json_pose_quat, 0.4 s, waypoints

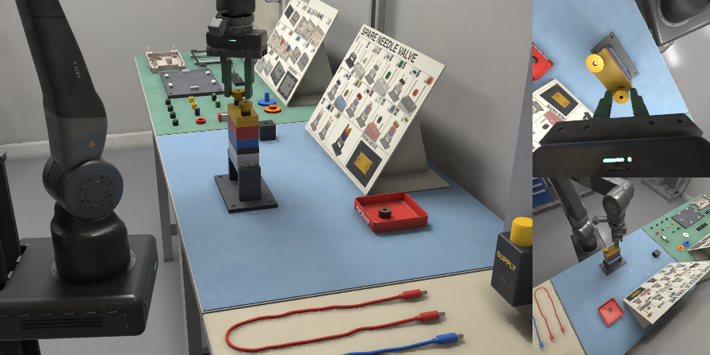R 358 131 211, 0 -1 -100, -95 32 0, 32. Base. Camera 363 -1150 598, 3 91 -41, 100 -4 -1
{"arm": {"position": [0.358, 0.131, 0.211], "rotation": [0.002, 0.581, -0.814, 0.002], "gripper": 0.032}, "base": [0.000, 0.000, 0.000]}

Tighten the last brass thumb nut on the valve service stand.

{"arm": {"position": [0.358, 0.131, 0.210], "gripper": 0.028}}
